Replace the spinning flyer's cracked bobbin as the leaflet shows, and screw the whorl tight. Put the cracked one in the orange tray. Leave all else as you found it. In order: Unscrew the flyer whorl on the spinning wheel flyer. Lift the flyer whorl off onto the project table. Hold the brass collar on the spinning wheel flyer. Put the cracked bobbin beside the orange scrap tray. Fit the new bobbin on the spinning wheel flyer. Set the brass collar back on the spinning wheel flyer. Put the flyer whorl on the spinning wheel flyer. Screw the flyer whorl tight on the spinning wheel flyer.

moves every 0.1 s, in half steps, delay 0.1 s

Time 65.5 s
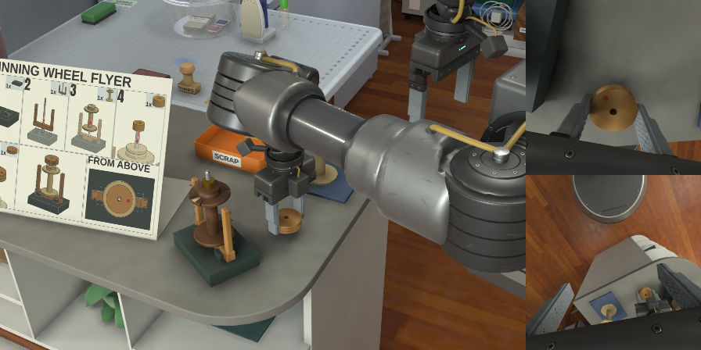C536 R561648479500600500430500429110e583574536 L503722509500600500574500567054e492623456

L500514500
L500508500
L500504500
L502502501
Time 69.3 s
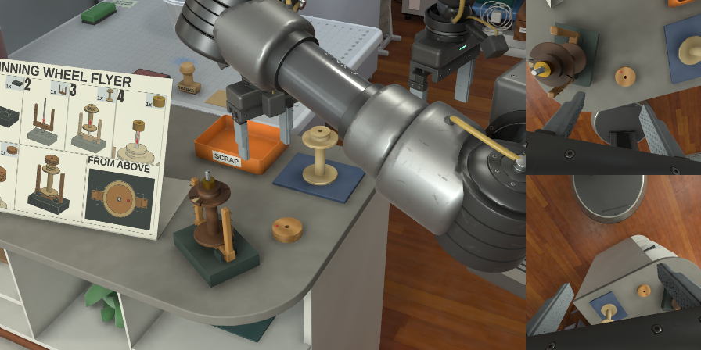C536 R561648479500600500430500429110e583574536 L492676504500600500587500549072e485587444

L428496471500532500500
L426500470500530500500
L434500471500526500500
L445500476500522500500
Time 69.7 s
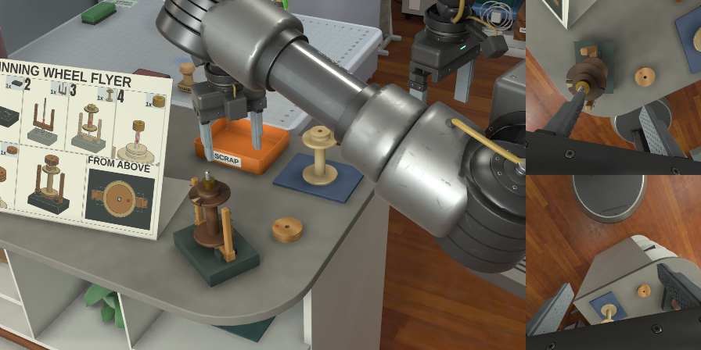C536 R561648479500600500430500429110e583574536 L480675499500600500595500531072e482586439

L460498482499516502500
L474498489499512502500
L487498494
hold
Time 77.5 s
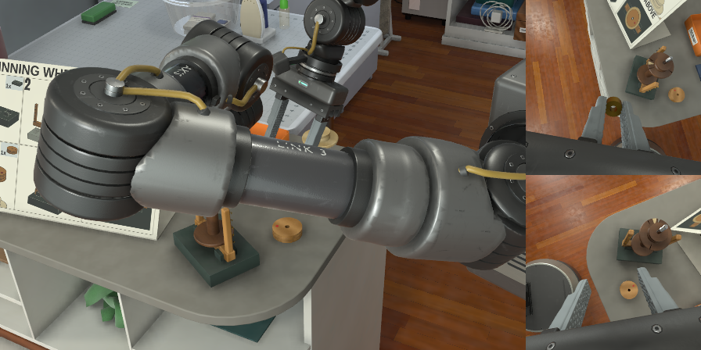C536 R501669490462590479430487570062e576599540 L467660451469585542580500560019e464584369

R449518513489538506500
R449518513489538506500
R449516513489538504500
R449516513488538503500
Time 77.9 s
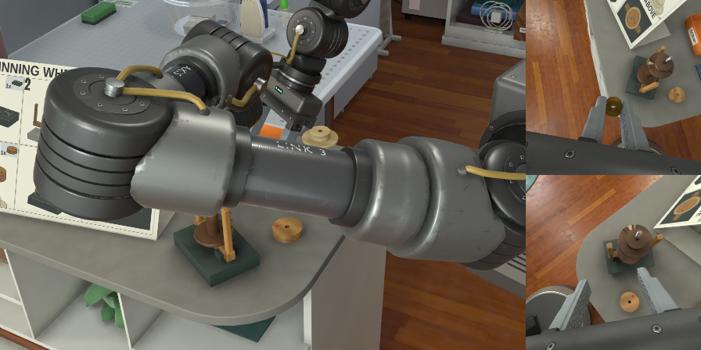C536 R491672492455587482448491585062e573604539 L467660451469585542580500560019e464584369

R449516513488538503500
R453516512489534504500
R464514508492528503500
R473508508494520504500
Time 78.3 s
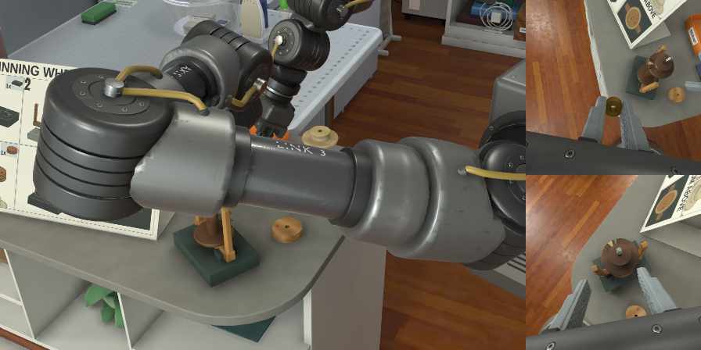C536 R480676495449585488474498596062e568610533 L467660451469585542580500560019e464584369

R482504505497514503500
R491502505
hold
hold
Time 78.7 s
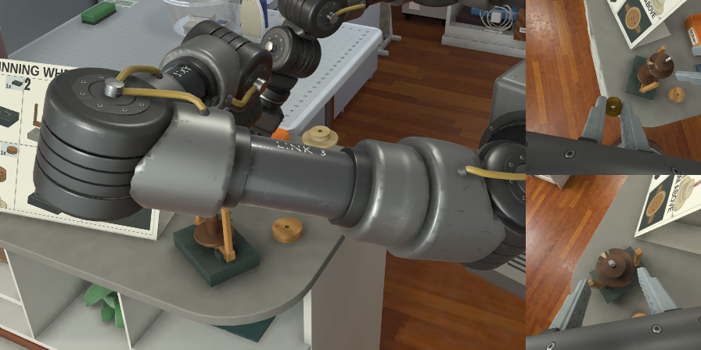C536 R477677496447584490482500598062e567611532 L467660451469585542580500560019e464584369

R501500498
hold
R498502499
R498504499
R495510498
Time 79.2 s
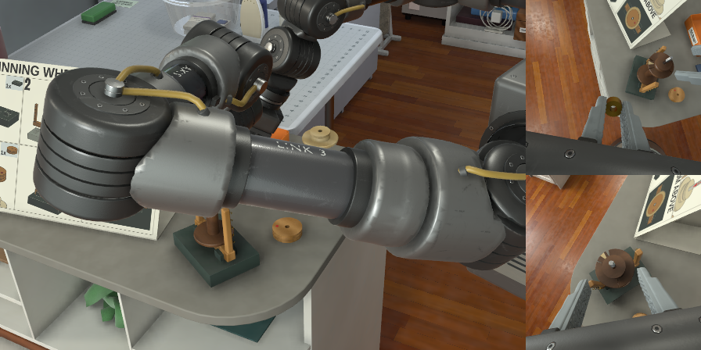C536 R477677496446584490482500598062e567611532 L467660451469585542580500560019e464584369

R490516498
R486522496
R484526497
R482530496
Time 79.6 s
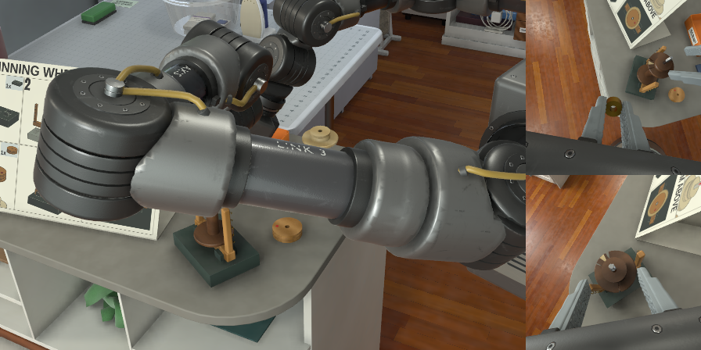C536 R475681495447584490482500598062e566613530 L467660451469585542580500560019e464584369

R482532496
R482530496
R486526498
R488520497
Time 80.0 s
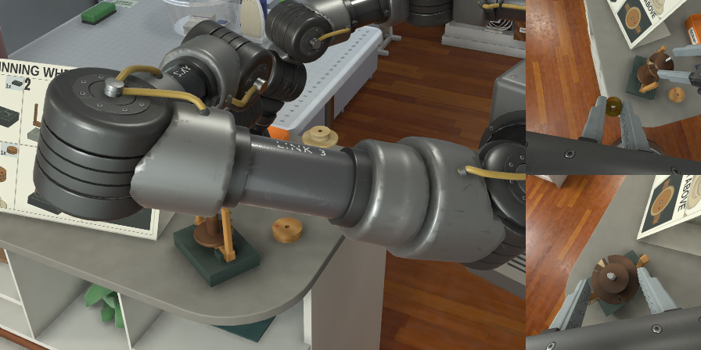C536 R471687495447584490482500598062e564617527 L467660451469585542580500560019e464584369

R493512497
R496508498
hold
hold
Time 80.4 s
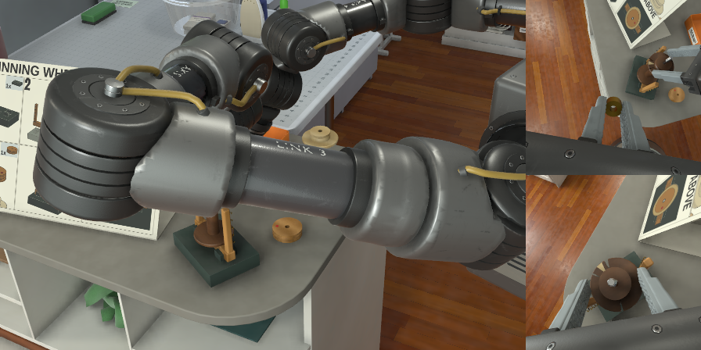C536 R469689494447584490482500598062e562619525 L467660451469585542580500560019e464584369

hold
R501500503500500500460
R500500504500500500460
R501500503500500500460
R500500500500500500460
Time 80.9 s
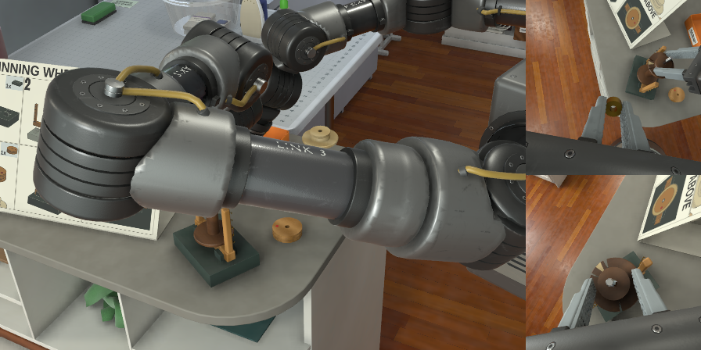C536 R469690495447584490482500598037e562619525 L467660451469585542580500560019e464584369

R500500500500500500463
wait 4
R500496500
R500492500
R500488500
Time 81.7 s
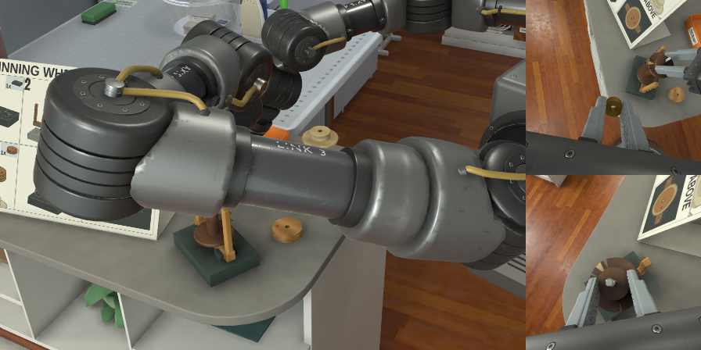C536 R469689495447584490482500598037e562619525 L467660451469585542580500560019e464584369

R502488501
R502488501
R502490501
hold
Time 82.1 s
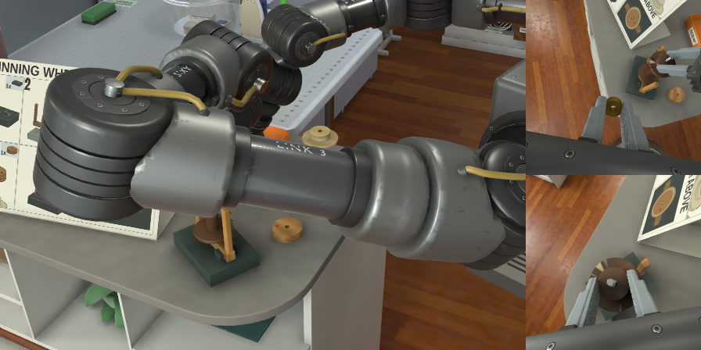C536 R470687495447584490482500598037e562618525 L467660451469585542580500560019e464584369

R501496498
hold
hold
hold
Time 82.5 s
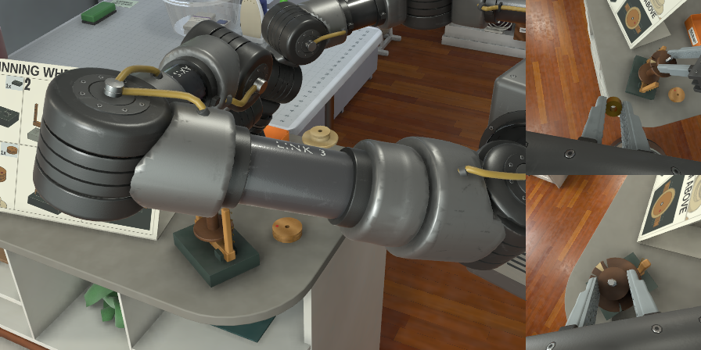C536 R470687494447584490482500598037e562618525 L467660451469585542580500560019e464584369

R500496500
R500494500
R500490500
R500486500
R502482501
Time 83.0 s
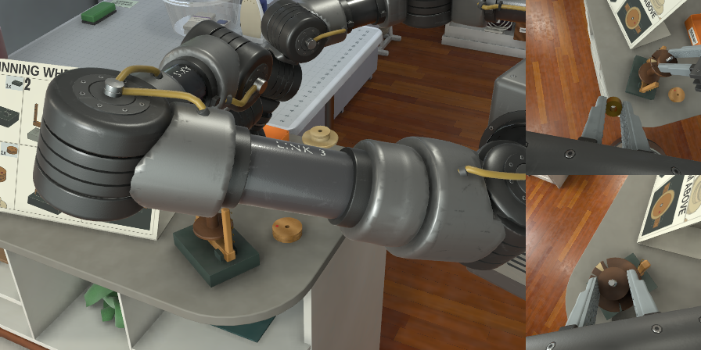C536 R469685494447584490482500598037e562616525 L467660451469585542580500560019e464584369

R502480501
R502478501
R502478501
R500478500
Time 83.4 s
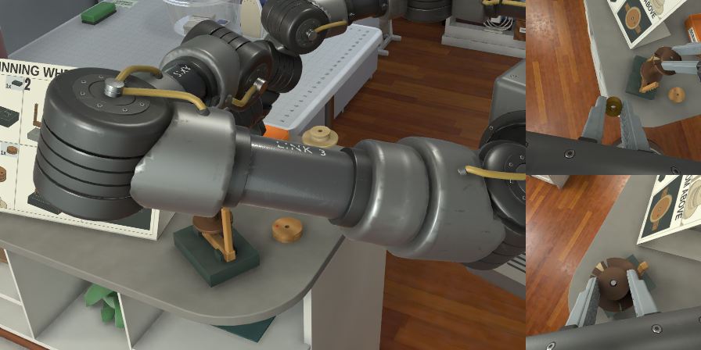C536 R470681495447584490482500598037e563614526 L467660451469585542580500560019e464584369

R500478500
R500478500
R500480500
R500482500
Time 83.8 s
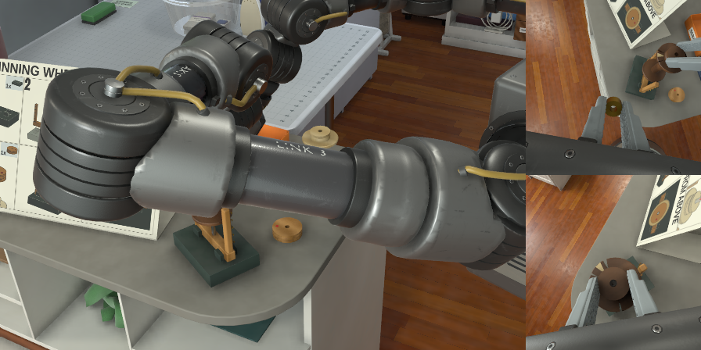C536 R470677494447584490482500598037e563612525 L467660451469585542580500560019e464584369

R500484500
R500488500
R500490500
hold
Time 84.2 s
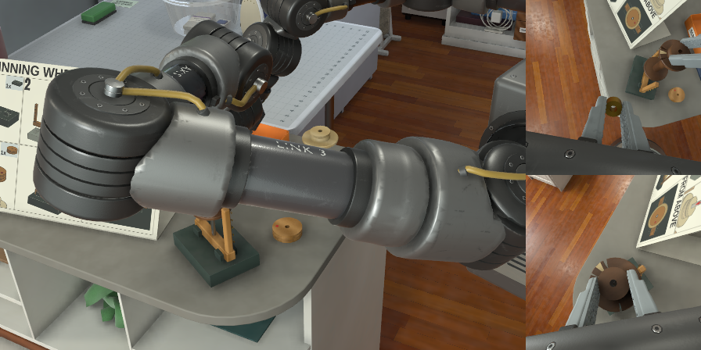C536 R469674495447584490482500598037e563610525 L467660451469585542580500560019e464584369

hold
hold
R502496501
R502492501
R500486500
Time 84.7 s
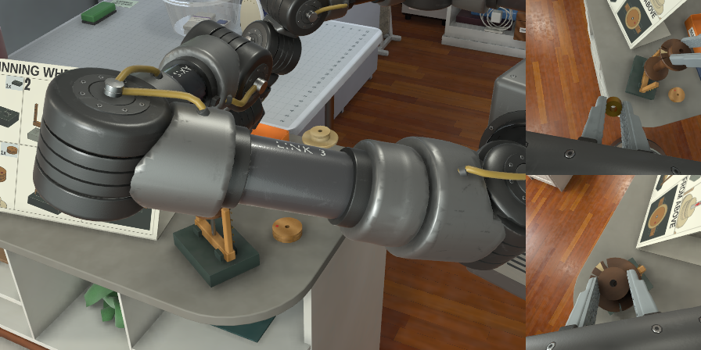C536 R469674495447584490482500598037e563609525 L467660451469585542580500560019e464584369

R500482500
R500476500
R502472501
R501470498
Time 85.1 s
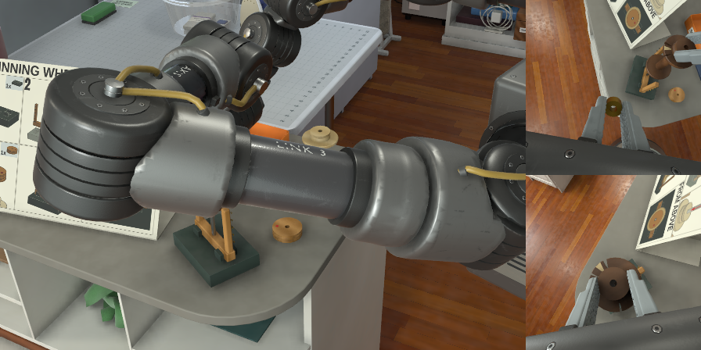C536 R469670495447584490482500598037e563607525 L467660451469585542580500560019e464584369

R501470498
R500470500
R502472501
R502470501
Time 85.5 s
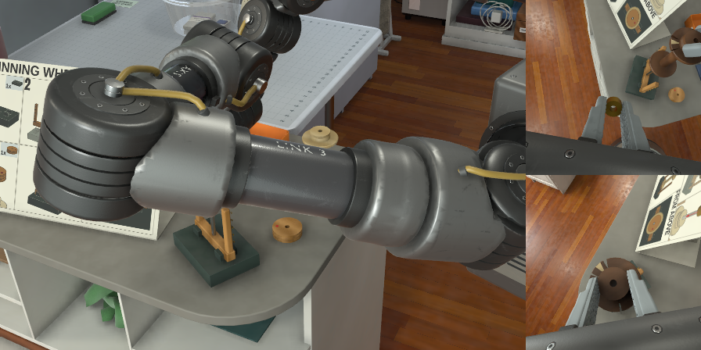C536 R470664494447584490482500598037e563603525 L467660451469585542580500560019e464584369

R502470501
R500470500
R500470500
R501468498
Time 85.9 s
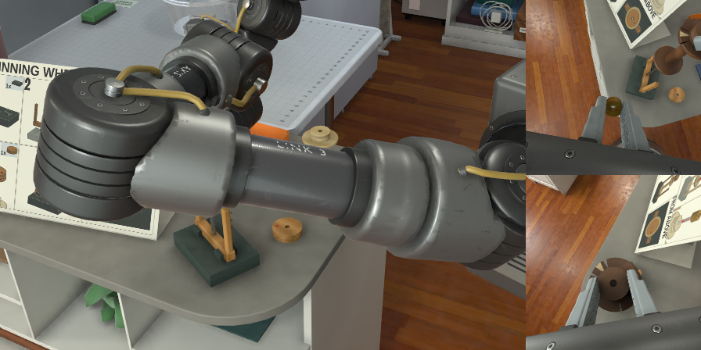C536 R470658495447584490482500598037e563600524 L467660451469585542580500560019e464584369

R501470498
R501474498
R500478500
R500484500
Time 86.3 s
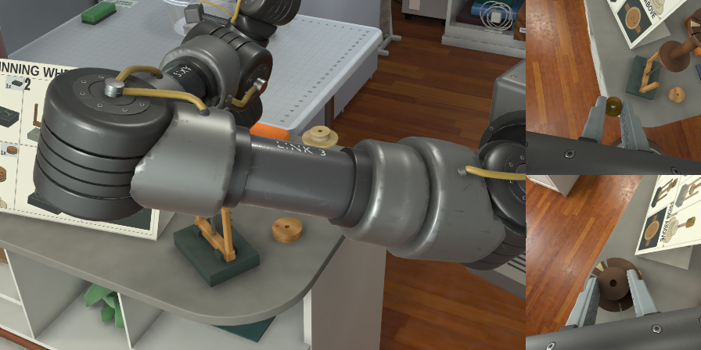C536 R470653494447584490482500598037e564596523 L467660451469585542580500560019e464584369

R500490500
R500494500
hold
hold
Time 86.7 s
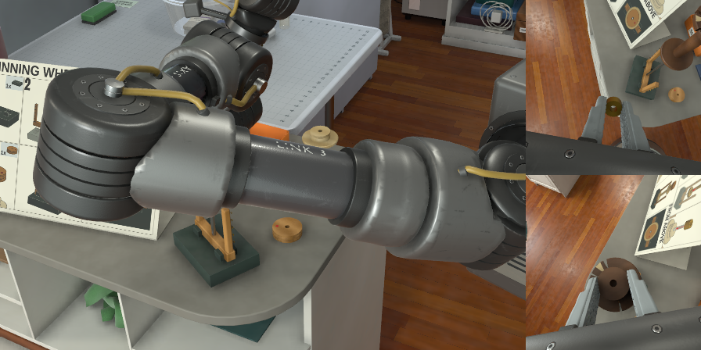C536 R469651494447584490482500598037e564595523 L467660451469585542580500560019e464584369

hold
R505500509500504500500
R508500521500506500500
R514500537500510500500
R520502550500512500500
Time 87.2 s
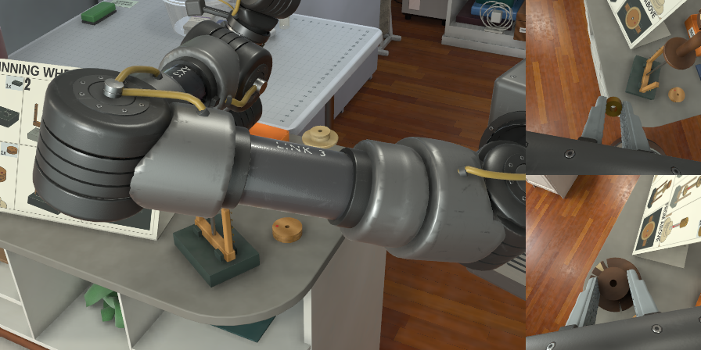C536 R470651497446584492484500599037e564595524 L467660450469585542580500560019e464584369

R527504564500518500500
R531504575500520500500
R533504580500522500500
R534502578500522500500
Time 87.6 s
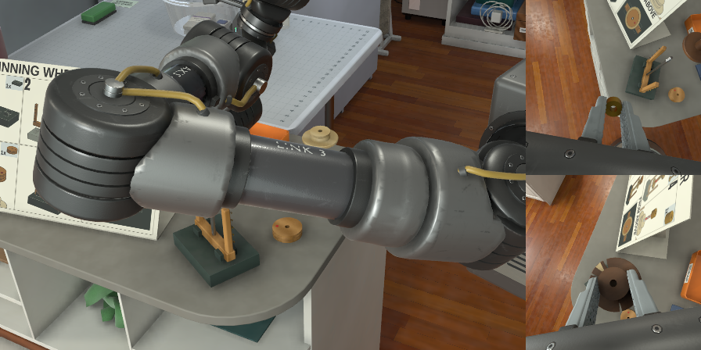C536 R476652510446584498497500600037e569595531 L467660451469585542580500559019e464584369

R533504580500522500500
R531504579500522500500
R529506578500522500500
R529506578500522500500
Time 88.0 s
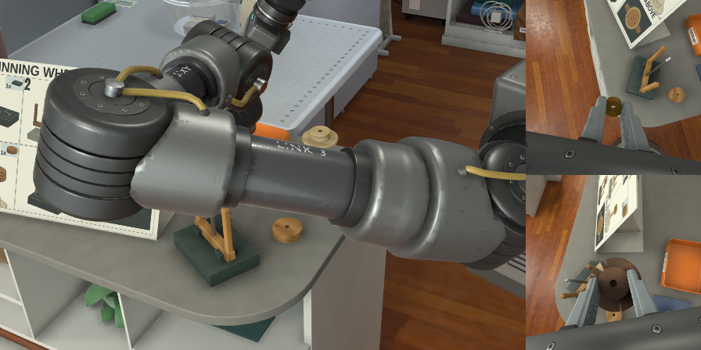C536 R482653526446584506512500599037e576596540 L467660451469585542580500560019e464584369

R522512579500522500500
R513518580500520500500
R503524578500518500500
R499528578500516500500
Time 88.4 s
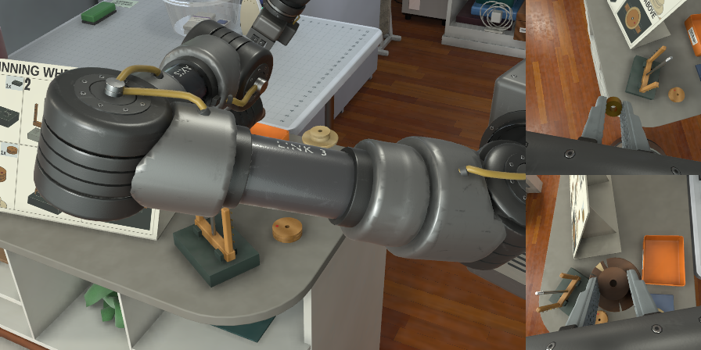C536 R486656542447584514526500597037e581598545 L467660451469585542580500560019e464584369

R499530578502516501500
R499528578502516501500
R499530578502516501500
R499530578500516500500
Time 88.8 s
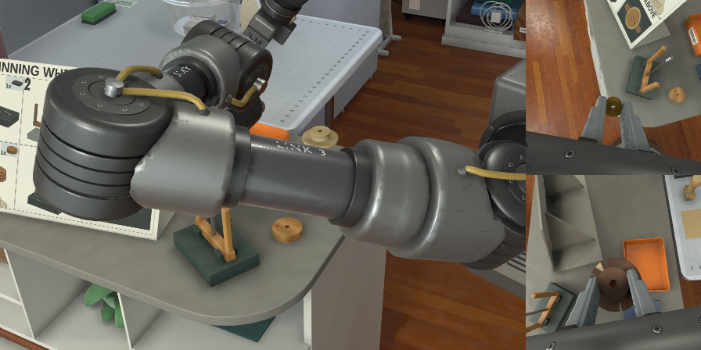C536 R485662559450584520538500593037e581603546 L467660451469585542580500560019e464584369

R497530577500516500500
R498530575500516500500
R498534560502514501500
R500538546502510501500
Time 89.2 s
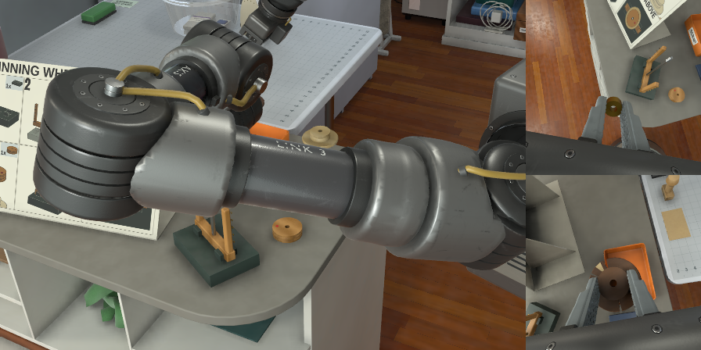C536 R485668572452584525546500589037e578606544 L467660451469585542580500560019e464584369

R500544526
R500548511500502500500
R499550502
R501550498
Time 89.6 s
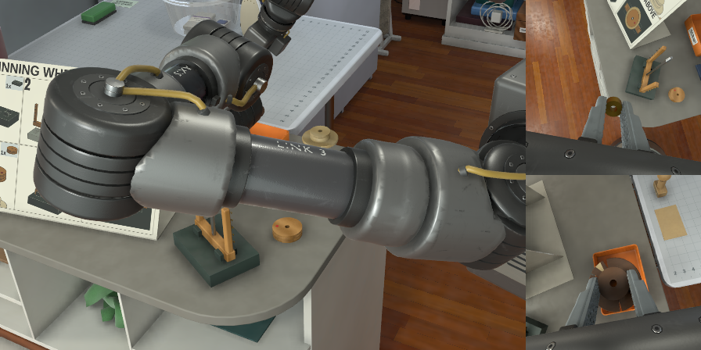C536 R484677577453584527549500587037e576612543 L467660451469585542580500560019e464584369

R501550498
R503552499
R502552501
R502550501
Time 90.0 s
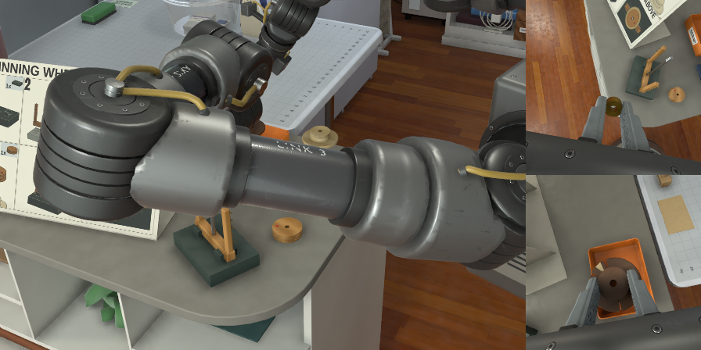C536 R485688577453584527549500587037e576618542 L467660451469585542580500560019e464584369

R500544500
R500536500
R500526500
R501518498
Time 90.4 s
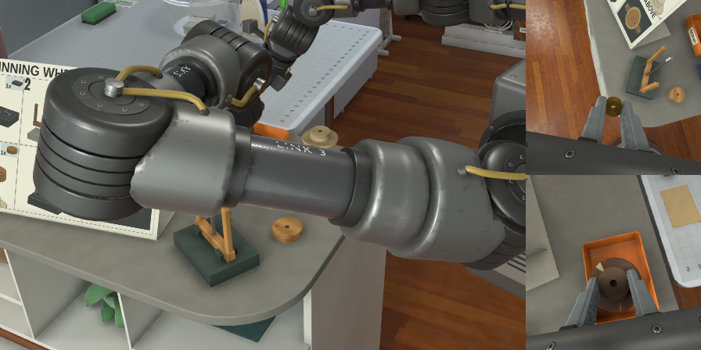C536 R485696577453584527549500587037e575624541 L467660451469585542580500560019e464584369

R500508500
hold
hold
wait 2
R500500500
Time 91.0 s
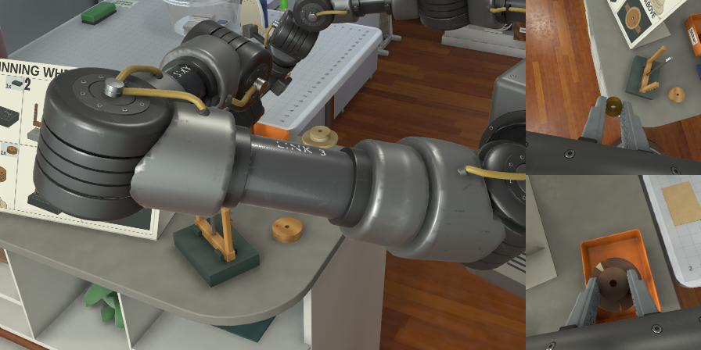C536 R485698577453584527549500587037e575625541 L467660451469585542580500560019e464584369

R500502500
R501506498
R501506498
R502508501
R502508501
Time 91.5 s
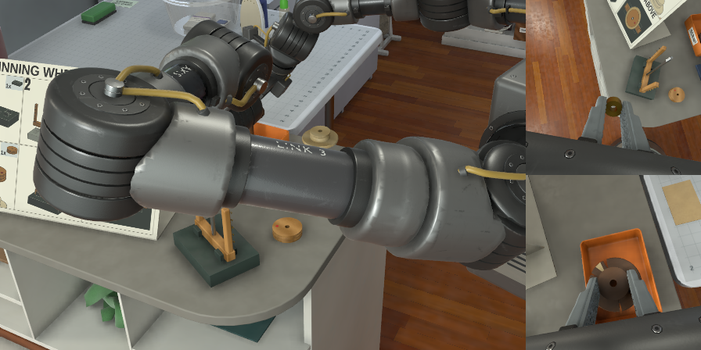C536 R485699577453584527549500587037e575626540 L467660451469585542580500560019e464584369

R500508500
R500506500
R500504500
R502504501
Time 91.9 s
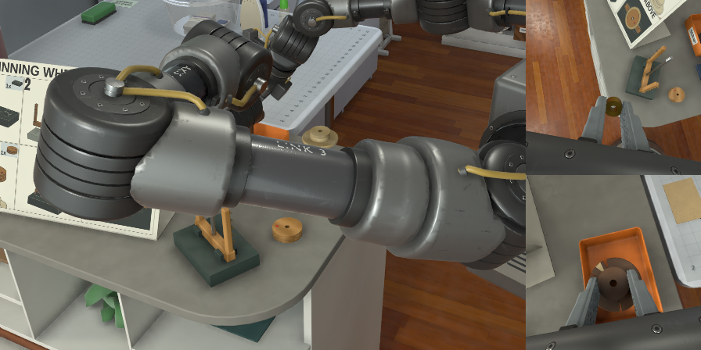C536 R484700577453584527549500587037e574627540 L467660451469585542580500560019e464584369

hold
hold
R500500500
hold
hold
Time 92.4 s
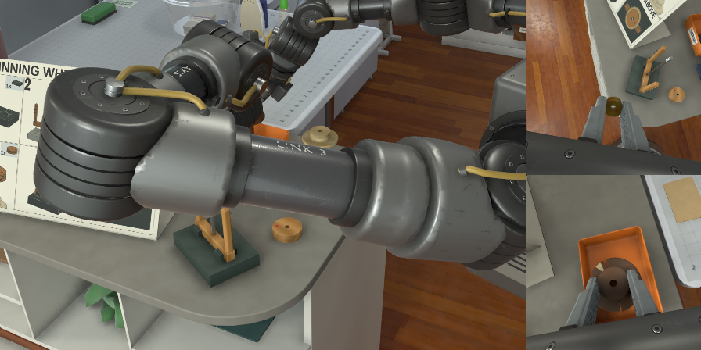C536 R485701577453584527549500587037e574627540 L467660451469585542580500560019e464584369

R500500500500500500526
hold
hold
hold
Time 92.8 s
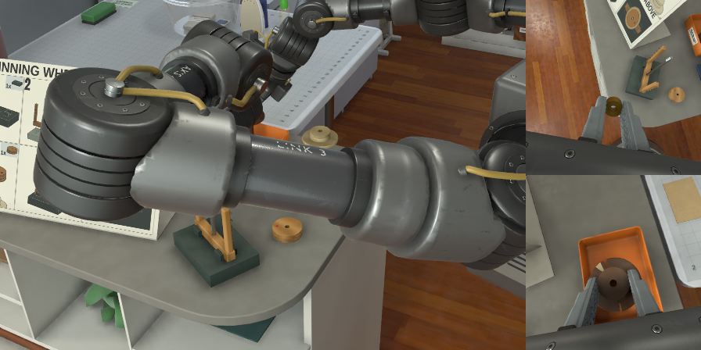C536 R485701577453584527549500587046e574628540 L467660451469585542580500560019e464584369

hold
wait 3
R503492497
R506484496
R514472493
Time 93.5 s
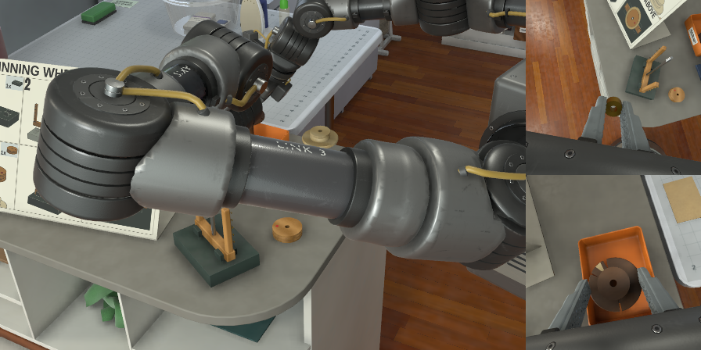C536 R485701577453584527549500587063e575627540 L467660451469585542580500560019e464584369

R520464489
R529456484
R535456480
R542466473500496500500
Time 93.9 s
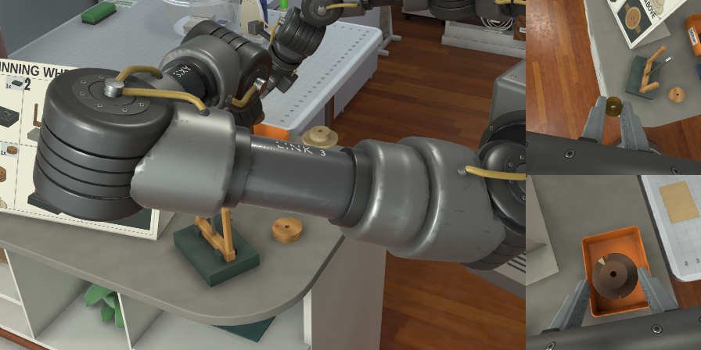C536 R488694575453584527550500587063e581623547 L467660451469585542580500559019e464584369

R547478466500494500500
R554490462498492499500
R557496459498492499500
R557500459498490499500
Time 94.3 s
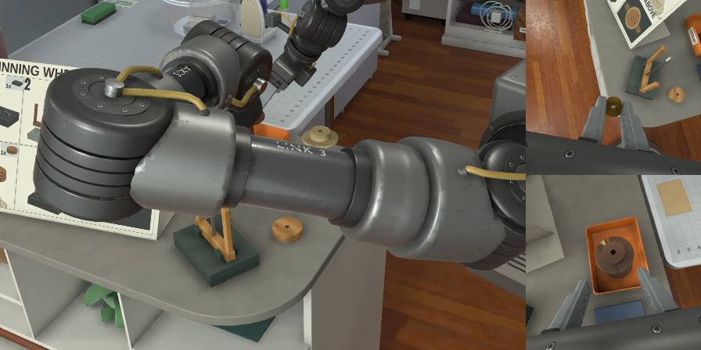C536 R497689569452584526547500588063e591619555 L467660451469585542580500559019e464584369

R558502458500490500500
R558502458498492499500
R557500459498492499500
R559500460498492499500
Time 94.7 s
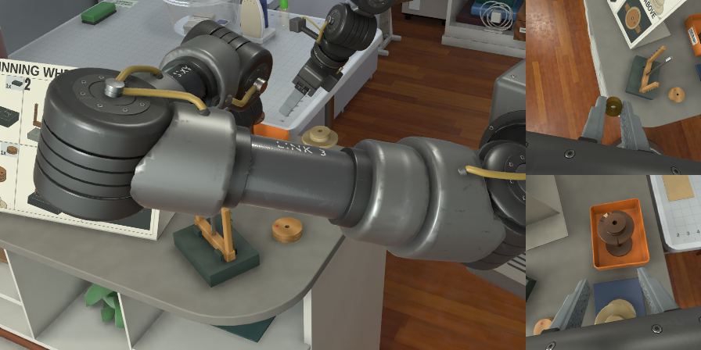C536 R509689561450584523541500591063e602619561 L467660451469585542580500559019e464584369

R558502462500490500500
R550502465500492500500
R543500471498494499500
R531498479499496497500
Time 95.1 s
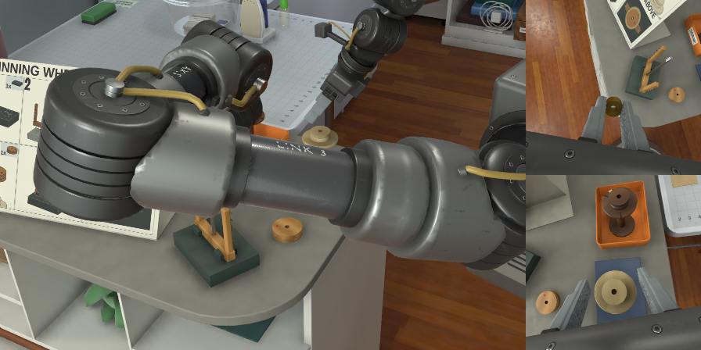C536 R520689553449583520536500593063e611620565 L467660451469585542580500559019e464584369

R520498485
R510500491500498500500
hold
hold
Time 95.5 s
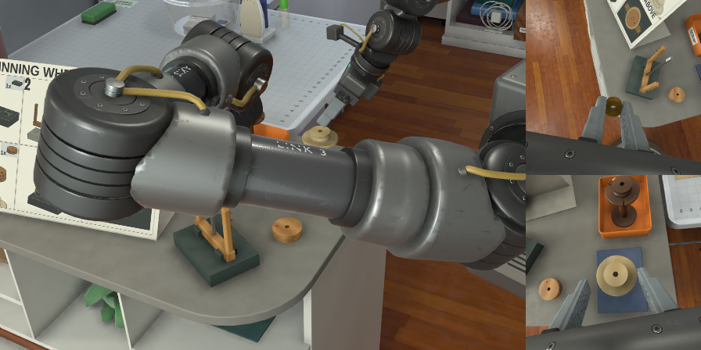C536 R525688550449584519534500594063e614620566 L467660451469585542580500560019e464584369

hold
hold
R498502499
R496506500e495494498
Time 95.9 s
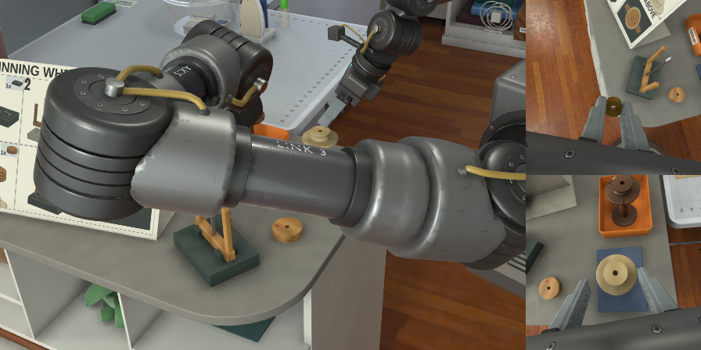C536 R525689550449584518534500594063e614620566 L467660451469585542580500560019e464584369

R495512502e495500498
R492516503
R492524503
R491528505
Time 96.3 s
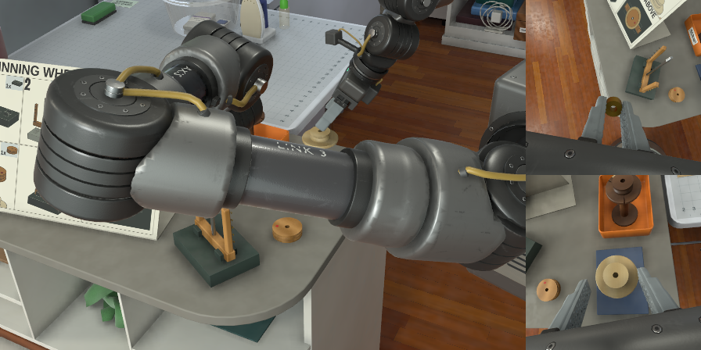C536 R523692550449584518534500594063e613621565 L467660451469585542580500560019e464584369

R491530505
R492530503
R490524502
R492520503
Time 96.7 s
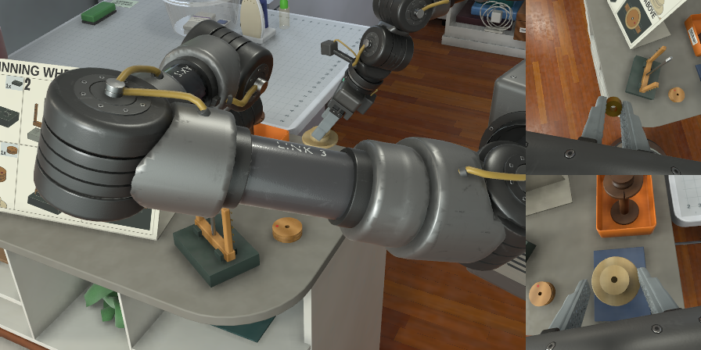C536 R521698551449584518534500594063e611625565 L467660451469585542580500560019e464584369

R495516502
R497510503
R499504502
hold
